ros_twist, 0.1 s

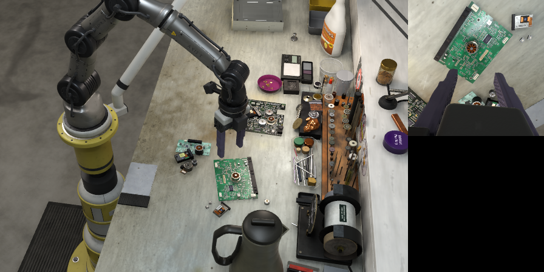R 379 226 120, 0 0 -100, 0 -100 0, 50. Camera 1078 -371 1132, -55 41 -73, 59 81 0

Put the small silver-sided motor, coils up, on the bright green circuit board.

finished: true
